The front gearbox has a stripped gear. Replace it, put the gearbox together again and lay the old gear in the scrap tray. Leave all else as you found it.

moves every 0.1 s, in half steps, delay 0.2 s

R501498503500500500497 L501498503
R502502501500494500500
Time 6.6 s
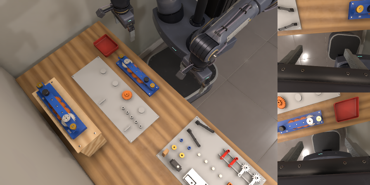C566 R469701411500600500445500584110e498645484 L538711353500600500445500583110e597643405

R502508497500488500492
R502514492500480500500
R503516490500472500487
R503518490500468500500
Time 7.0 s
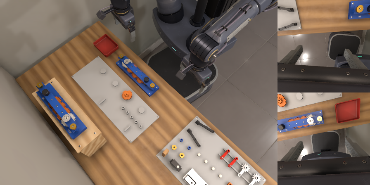C566 R469703410500600500439500579102e498645483 L538711353500600500445500583110e597643405

R503520490500466500495
R502522489499466502500
R503520490499468502495
R503520490498468499500
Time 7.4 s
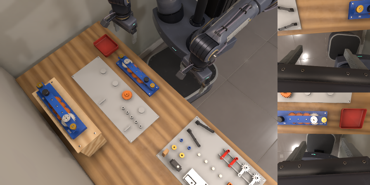C566 R470707408500600500422500562092e496647481 L538711353500600500445500583110e597643405

R502520489498468499495
R502520489500468500500
R503520488500468500495
R503520488500466500500
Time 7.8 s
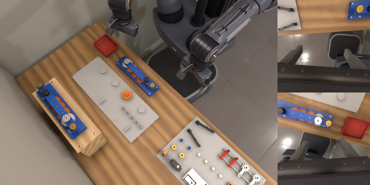C566 R470712405500600500409500542082e494648479 L538711353500600500445500583110e597643405

R502518489500468500500
R503516490499472502500
R504510493499480502500
R503506499500488500500
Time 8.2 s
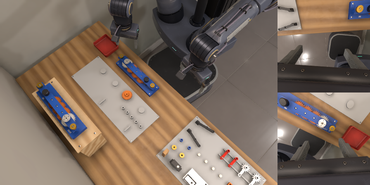C566 R470716402500600500402500521077e492650477 L538711353500600500445500583110e597643405

R502502501500496500503
hold
R501498503
hold
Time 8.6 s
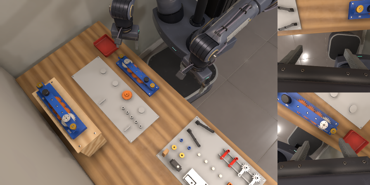C566 R471717401499600500401499515077e492650476 L538711353500600500445500583110e597643405

R501498503498500499495
hold
R501498503500500500500
R501498503500500500505
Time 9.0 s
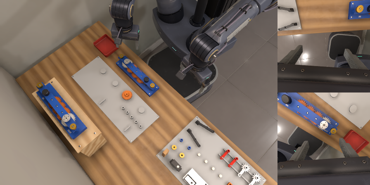C566 R471717401500600499401500515080e492650477 L538711353500600500445500583110e597643405

hold
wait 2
R500498504
hold
hold
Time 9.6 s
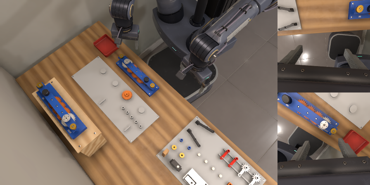C566 R471717401500600499401500515075e492650477 L538711353500600500445500583110e597643405

hold
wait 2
R500502500500492500503
R499508497500482500493
R499512495500474500500
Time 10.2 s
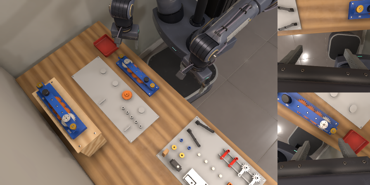C566 R471717401500600499401500513075e492650477 L538711353500600500445500583110e597643405

R498514492500468500486
R499516490500464500500
R499518490500464500485
R498516492499466502500
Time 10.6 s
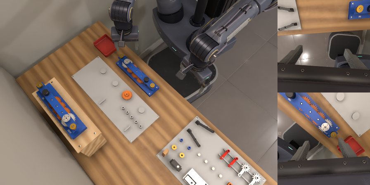C566 R470720399500600500400500491064e490652475 L538711353500600500445500583110e597643405

R499516490499466502496
R498514492500466500500
R496516491500464500495
R496516491500464500500
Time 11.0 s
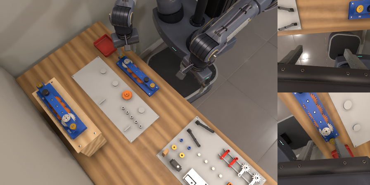C566 R470724397500600500407500464051e488654473 L538711353500600500445500583110e597643405

R499516490500464500496
R499514490500466500500
R498514492500466500500
R499512495498474499500
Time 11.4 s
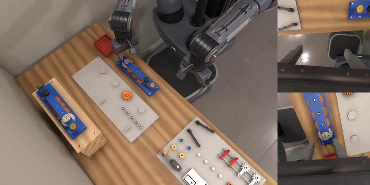C566 R469727394500600500417500444047e486656470 L538711353500600500445500583110e597643405

R499506497497482501500
R500502500
R502500501500498500503
hold
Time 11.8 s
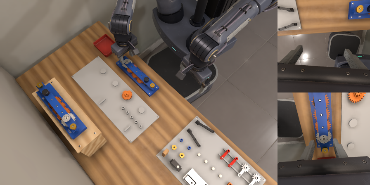C566 R469729393500600499426499433047e484657470 L538711353500600500445500583110e597643405

hold
R501498503500500500496
hold
hold
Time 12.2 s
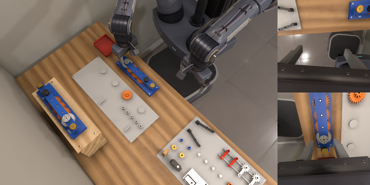C566 R469729393500600500426500433050e484657469 L538711353500600500445500583110e597643405

hold
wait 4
R499504502500500500503
R498512503500500500496
R497518505
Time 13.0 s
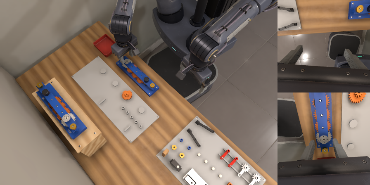C566 R469729393500600500426500433046e484657469 L538711353500600500445500583110e597643405

R497520505500500500490
R500524504
R501524503500500500489
R501518503
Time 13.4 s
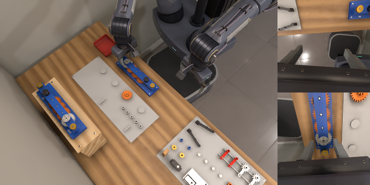C566 R468734394500600500426500433039e483658469 L538711353500600500445500583110e597643405

R499510502
R499504502
hold
hold
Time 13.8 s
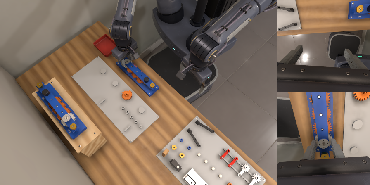C566 R468737394500600500426500433038e483659468 L538711353500600500445500583110e597643405

hold
R501498503499500502495
hold
hold
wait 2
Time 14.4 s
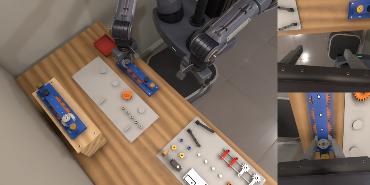C566 R468737394500600500426499433038e483659468 L538711353500600500445500583110e597643405

hold
R501498503498500499495
R503498502
R503498502500500500495
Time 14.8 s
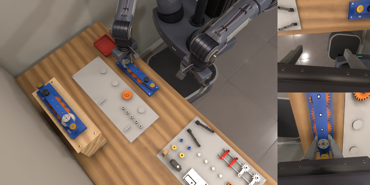C566 R468737394500600499426499433028e483658468 L538711353500600500445500583110e597643405

hold
hold
hold
R501500503500500500495
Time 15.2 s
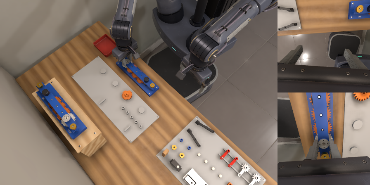C566 R468737394500600500426499433027e483658468 L538711353500600500445500583110e597643405

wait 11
R502498501
hold
R501496503
R501492503
R502490501
R502490501
R502488501
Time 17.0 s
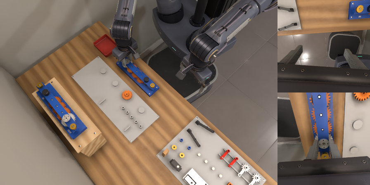C566 R468736394500600500426500433027e483658468 L538711353500600500445500583110e597643405

R502486501
R501492503
R501494503
R501494503
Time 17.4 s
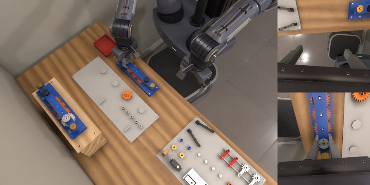C566 R469734393500600500426499433027e483658469 L538711353500600500445500583110e597643405

R501492503
R501492503
R501492503
hold
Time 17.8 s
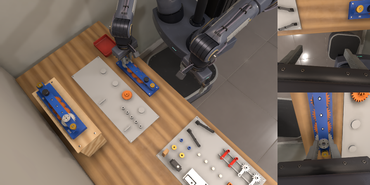C566 R469733393500600500426500433027e484658469 L538711353500600500445500583110e597643405

R499496502
hold
hold
R501498503
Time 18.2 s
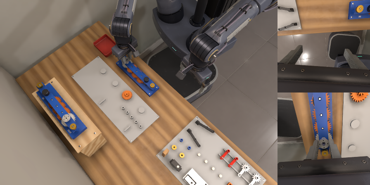C566 R469732393500600500426500433027e484658469 L538711353500600500445500583110e597643405

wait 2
R483494493
R465488480
R448494466
R440502456
R433508452
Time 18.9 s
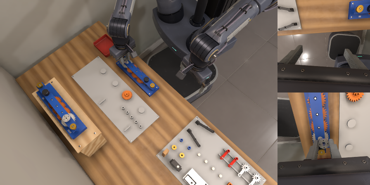C566 R464731390500600500426500433027e482662464 L538711353500600500445500583110e597643405

R431510451
R439512458
R449510464
R456508468
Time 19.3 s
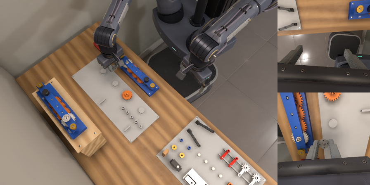C566 R450733380500600500426500433027e478677452 L538711353500600500445500583110e597643405

R462508474
R477508487
hold
R501496503
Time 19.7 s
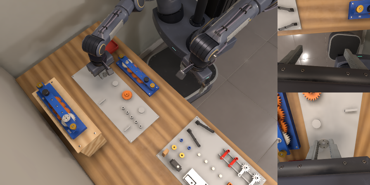C566 R441735373500600500426500433027e479696440 L538711353500600500445500583110e597643405

hold
hold
hold
hold
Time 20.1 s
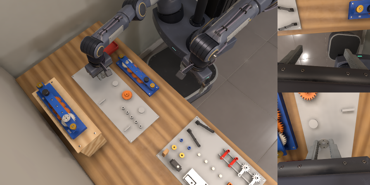C566 R441735373500600500426499433027e479698439 L538711353500600500445500583110e597643405

R501498505e494482510
R499498509 B501501501
R497498512498502499500 B501503502
R495500516 B502504503
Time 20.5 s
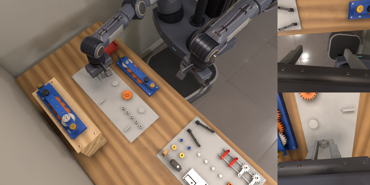C566 R441735374500600500426500433027e478694440 L538711353500600500445500583110e597643405

R496498519 B502505503
R494496522 B503506503
R491498527500502500500 B504507504
R489498531e493466528 B504508505
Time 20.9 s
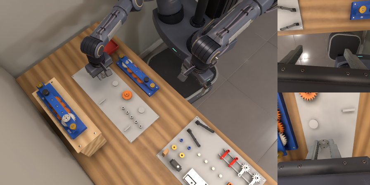C566 R441735373500600499426500433027e476686444 L540711351500600500444500583110e598643403

R491498532500502500500 B504509506
R491496536500504500500 B505510507
R490498538 B505511507
R485500542500502500500 B506512507
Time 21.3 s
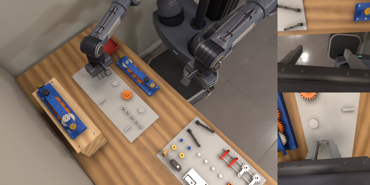C566 R441735374500600499426499433027e475679445 L542711346500600500443500582110e600643399

R486496545500504500500 B506513508
R486496545500504500500 B506513509
R486498548500504500500 B506514509
R485498549 B507514509
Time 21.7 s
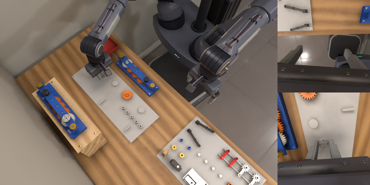C566 R441735374500600500426500433027e474672445 L546711340500600500441500581110e602643394

R483498550500504500500 B508515510
R482500552500504500500 B508515510
R483498553500504500500 B508516510
R484498556500504500500 B507516510
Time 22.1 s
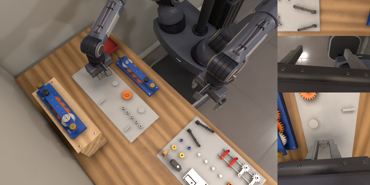C566 R441735373500600499426499433027e474666445 L551711333500600500439500579110e605643389

R482498555500504500500 B507516510
R481498556500504500500 B508516510
R482498555500504500500 B508516511
R484498551500504500500 B507516510
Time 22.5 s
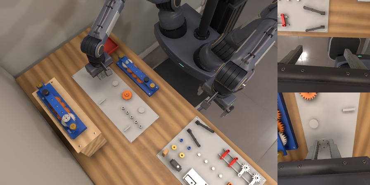C566 R441735374500600499426499433027e475662444 L556711325500600500436500577110e609643383

R484498551500504500500 B507516510
R483498553500504500500 B508515510
R483500550500504500500 B508515510
R483498550500504500500 B507514509
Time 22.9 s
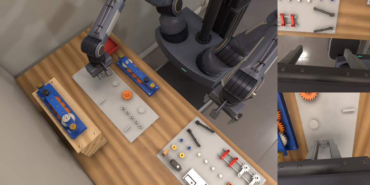C566 R442735373500600499426499433027e476658442 L562711318500600500434500575110e612643377

R485498547 B506514509
R486498545500504500500 B506513509
R487498543 B506513508
R488498537500504500500 B506512507
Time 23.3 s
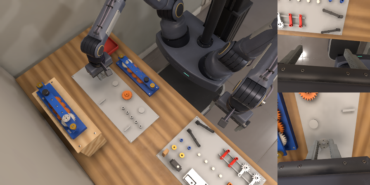C566 R441735373500600499426499433027e478655440 L567711312500600500432500573110e616643372

R488500537 B505511507
R490498533500502500500 B505510507
R491498532 B504509506
R490498529500502500500 B504508505
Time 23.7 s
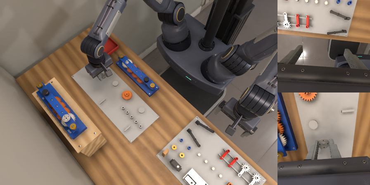C566 R442735373500600499426499433027e479654439 L571711307500600500431500572110e619643368

R493500524 B503507504
R495498520500502500500 B503506504
R494498518 B503505503
R496498514 B502503502
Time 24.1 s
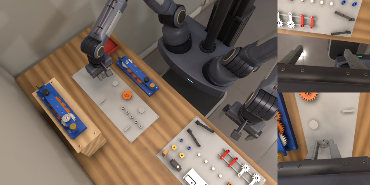C566 R442735373500600499426499433027e481653437 L574711303500600500429500571110e621643366

R497500510 B501502501
hold
R501498503
hold
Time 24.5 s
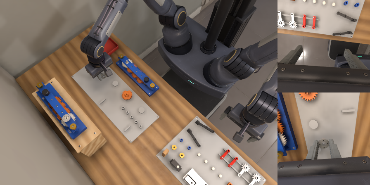C566 R441735373500600499426499433027e481652437 L574711303500600500429500571110e621643365

hold
R491506495
R482514487
R473522482
R472526481
